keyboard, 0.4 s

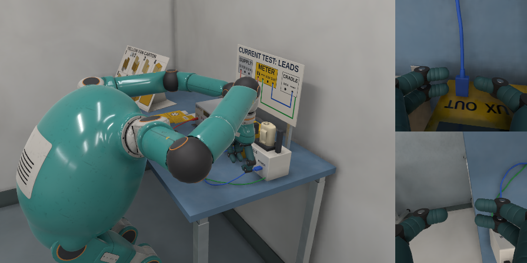R 129 518 842, 0 100 0, -34 0 94, 33, tips 0 -26 129, 12 25 130, -12 25 130. L 137 635 1145, 4 99 -11, -43 12 90, 30, tips 0 25 130, 12 -23 130, -12 -23 130. Base. Camera 668, 0 43 90, 100 -1 0

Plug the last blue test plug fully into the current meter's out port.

L> z2 thumb 0 -3 -1 index 0 5 0 middle 0 2 0
